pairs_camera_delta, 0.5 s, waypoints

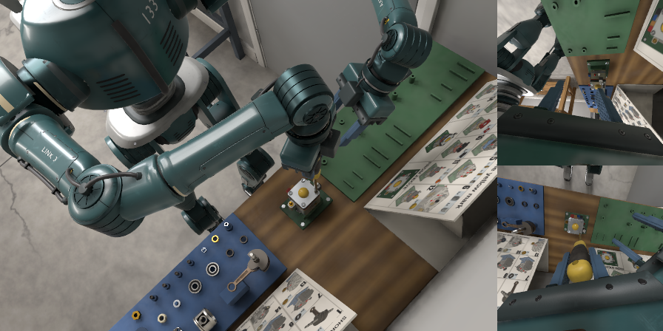R 111 -6 706, 20 40 89, 42 -86 29, 33. L 174 -77 809, -38 55 74, 34 83 -45, 60. Base. Camera 888, -20 -40 -89

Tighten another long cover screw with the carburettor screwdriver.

R: position x=-2 y=+3 z=+1 rotation rx=+12.9 ry=+25.6 rz=+56.9 grip=-33 | L: position x=+0 y=+0 z=+0 | base forward=+0 left=+0 turn_left=+0.0
